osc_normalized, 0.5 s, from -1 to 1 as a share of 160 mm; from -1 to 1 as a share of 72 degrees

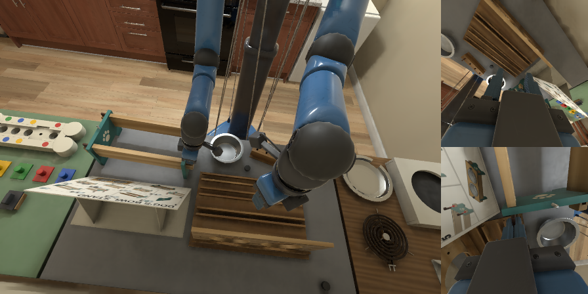R 583 -136 154, 1 -10 -99, -99 -13 0, 6. L 733 115 397, -3 -2 -100, 66 -75 -1, 46. Base. Camera 902 14 833, -51 -7 -86, -27 96 8

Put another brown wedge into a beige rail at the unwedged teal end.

[-0.008, -0.002, -0.139, -0.017, 0.001, 0.000, 0.99, 0.000, 0.000, 0.000, 0.000, 0.000, 0.000, 0.01, 0.000, 0.000, 0.000]
